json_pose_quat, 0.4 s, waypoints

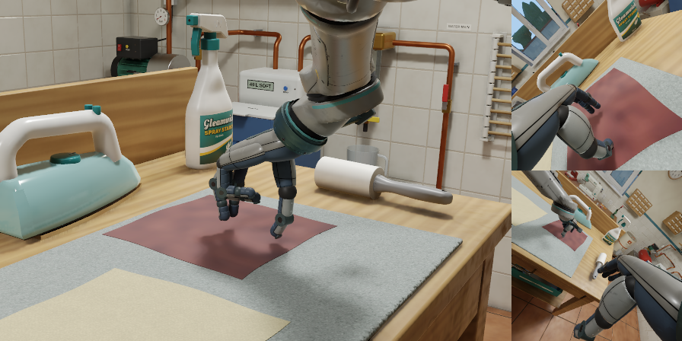R 433 0 1119, 0 0 -100, 88 48 0, 93, tips 15 -10 122, 21 103 119, 4 105 123, -13 105 119, -28 101 98. L 628 349 914, 8 6 -100, -85 -52 -9, 60, tips 15 -10 122, 24 -85 123, 6 -85 123, -9 -31 78, -19 -33 70. Camera -117 665 1197, 89 -38 -26, -39 -92 2
{"right": {"position": [0.433, 0.000, 1.119], "rotation": [0.001, 0.510, 0.860, 0.000], "gripper": 0.093, "thumb": [0.015, -0.010, 0.122], "index": [0.021, 0.103, 0.119], "middle": [0.004, 0.105, 0.123], "ring": [-0.013, 0.105, 0.119], "little": [-0.028, 0.101, 0.098]}, "left": {"position": [0.628, 0.349, 0.914], "rotation": [0.044, -0.872, 0.487, -0.019], "gripper": 0.060, "thumb": [0.015, -0.010, 0.122], "index": [0.024, -0.085, 0.123], "middle": [0.006, -0.085, 0.123], "ring": [-0.009, -0.031, 0.078], "little": [-0.019, -0.033, 0.070]}}

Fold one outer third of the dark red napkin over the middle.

{"right": {"position": [0.432, 0.000, 1.119]}, "left": {"position": [0.627, 0.349, 0.908], "rotation": [0.044, -0.872, 0.487, -0.020], "little": [-0.018, -0.033, 0.071]}}
